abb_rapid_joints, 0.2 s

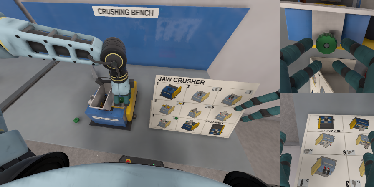R joints 90 99 -56 131 114 -115 -53, 284 -369 271, 0 0 -100, 0 100 0, 112, tips 19 -66 131, 19 66 131, -19 66 131, -19 -66 131. L joints -51 143 65 123 -64 74 78, 360 98 183, 0 0 -100, 100 4 0, 38, tips 19 27 131, 19 -27 131, -19 -16 128, -19 16 129. Torso joints 630. Camera 127 6 543, 60 5 -80, 9 -100 0
T_ROB_R: MoveAbsJ [90.0,99.2,-56.4,130.9,113.6,-114.8,-53.1], vmax, fine, tool0;
T_ROB_R: g_MoveTo 111.7;
T_ROB_R: Set_thumb [18.6,-65.9,131.1];
T_ROB_R: Set_index [18.6,65.7,131.2];
T_ROB_R: Set_middle [-18.6,65.7,131.2];
T_ROB_R: Set_ring [-18.6,-65.7,131.2];
T_ROB_L: MoveAbsJ [-51.4,143.2,64.5,123.3,-64.5,74.1,78.1], vmax, fine, tool0;
T_ROB_L: g_MoveTo 37.7;
T_ROB_L: Set_thumb [18.5,26.8,130.7];
T_ROB_L: Set_index [18.6,-27.1,131.1];
T_ROB_L: Set_middle [-18.6,-15.6,128.2];
T_ROB_L: Set_ring [-18.6,15.9,128.5];
Set_torso [630.2];

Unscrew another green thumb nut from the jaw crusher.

T_ROB_R: MoveAbsJ [90.1,99.0,-56.2,130.8,113.7,-115.0,-53.0], vmax, fine, tool0;
T_ROB_R: Set_thumb [18.6,-65.8,131.2];
T_ROB_L: MoveAbsJ [-53.7,141.7,67.4,124.8,-65.9,76.1,56.3], vmax, fine, tool0;
T_ROB_L: g_MoveTo 40.4;
T_ROB_L: Set_thumb [18.5,28.0,130.8];
T_ROB_L: Set_index [18.6,-28.9,131.1];
T_ROB_L: Set_middle [-18.6,-27.1,130.7];
T_ROB_L: Set_ring [-18.6,26.2,130.4];
Set_torso [629.1];
